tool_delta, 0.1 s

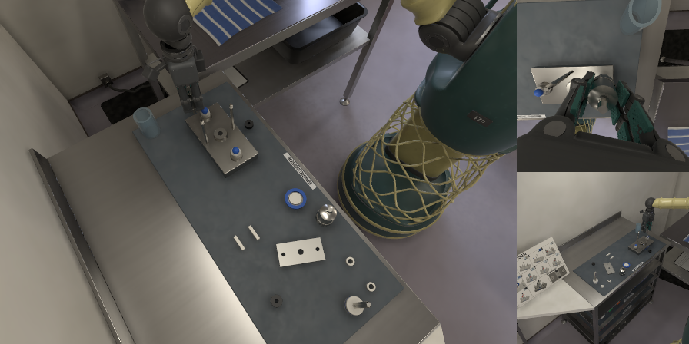R -161 613 495, -1 100 -1, -29 0 96, 38. Camera 755, 1 90 43, 100 -2 0

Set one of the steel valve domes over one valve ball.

R475508517500499495490
